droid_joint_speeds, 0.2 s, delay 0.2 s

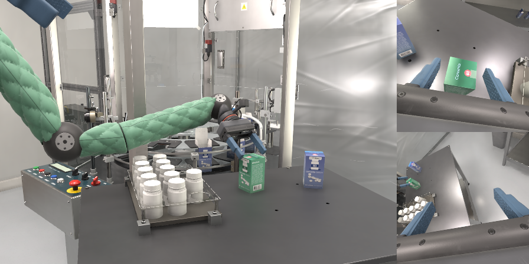R joints 4 48 15 143 -124 87 29, 586 -387 468, 72 23 -66, 17 -97 -15, 110. L joints 30 -3 24 77 40 -90 105, 924 263 119, 43 -70 -57, -85 -53 0, 80. Torso joints 941. Camera 737 -815 422, 2 98 -22, 100 -2 0

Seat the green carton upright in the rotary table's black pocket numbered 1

[0.00, 0.00, 0.00, 0.00, 0.00, 0.00, 0.00, 0.00, 0.00, 0.00, 0.00, 0.00, 0.00, 0.00, 0.00, 0.27, 0.000]
